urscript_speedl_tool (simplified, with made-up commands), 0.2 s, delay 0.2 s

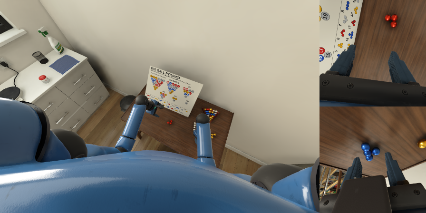R 294 858 178, 16 91 -37, 92 0 40, 50. L -5 784 383, 44 88 15, -36 32 -88, 68. Base. Head 9 62. Camera 903, 0 88 47, 100 0 0

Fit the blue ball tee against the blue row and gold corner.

right: speedl(in_tool([0.005, -0.001, 0.047, 0.00, 0.00, 0.00]), a=5)
right: rq_move(121)
left: speedl(in_tool([0.000, 0.000, 0.000, 0.00, 0.00, 0.00]), a=5)
left: rq_move(71)
set_base([0.000, 0.000, 0.00])
set_head([0.00, 0.00])
